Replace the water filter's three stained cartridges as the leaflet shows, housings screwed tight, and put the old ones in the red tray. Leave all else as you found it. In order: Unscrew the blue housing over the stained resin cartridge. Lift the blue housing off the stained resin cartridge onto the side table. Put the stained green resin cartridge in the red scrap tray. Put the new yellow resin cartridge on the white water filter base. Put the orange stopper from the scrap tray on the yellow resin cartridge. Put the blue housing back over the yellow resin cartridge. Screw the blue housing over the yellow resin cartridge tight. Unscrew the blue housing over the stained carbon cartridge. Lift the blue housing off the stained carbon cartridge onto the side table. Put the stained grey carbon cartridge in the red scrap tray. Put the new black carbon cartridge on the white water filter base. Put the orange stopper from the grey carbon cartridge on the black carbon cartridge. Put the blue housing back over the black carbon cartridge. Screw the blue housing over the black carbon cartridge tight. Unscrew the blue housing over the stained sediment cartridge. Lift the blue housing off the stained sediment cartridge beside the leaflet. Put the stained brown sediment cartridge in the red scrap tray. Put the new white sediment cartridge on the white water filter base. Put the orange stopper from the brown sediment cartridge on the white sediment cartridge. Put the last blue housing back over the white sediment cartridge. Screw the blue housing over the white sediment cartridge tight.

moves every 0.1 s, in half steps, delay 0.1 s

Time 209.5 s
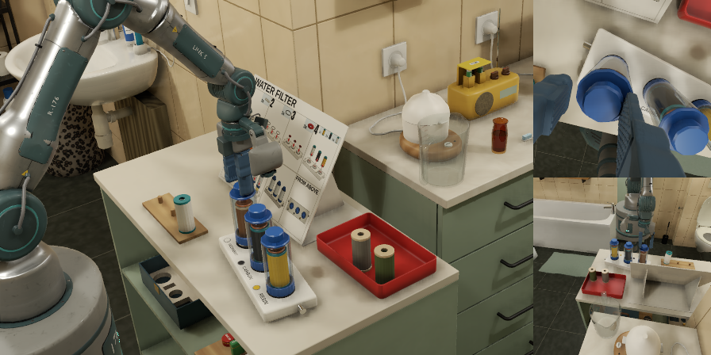C530 R461722617500600500543500410048e412590570

R483498490500596500500
R478496495500610500500
R478496501500616500500
R478496506500618500500
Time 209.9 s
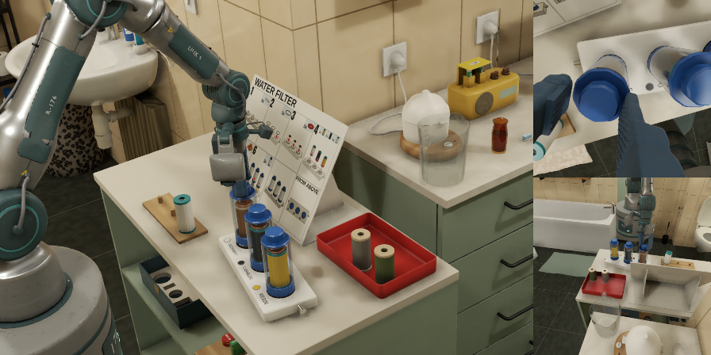C530 R458722616500600500471500404048e410588570

R480498510500618500500
R482498512500618500500
R486498515500618500500
R489498517500618500500
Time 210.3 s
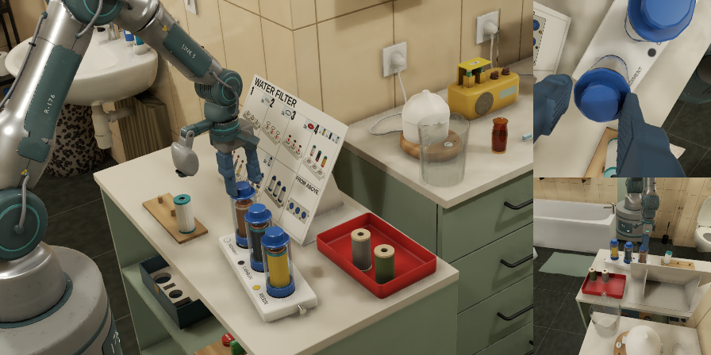C530 R454722619501600499410500457048e408588572

R495500520502616501500
R499500520502616500500
R504498518502618500500
R505498517500618500500
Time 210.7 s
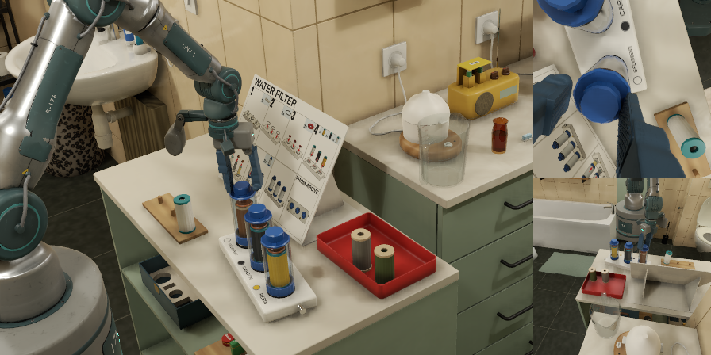C530 R455722623500600499408500538048e408590574

R508498514500618500500
R512498514502616499500
R516496509501616499500
R519496507501618498500
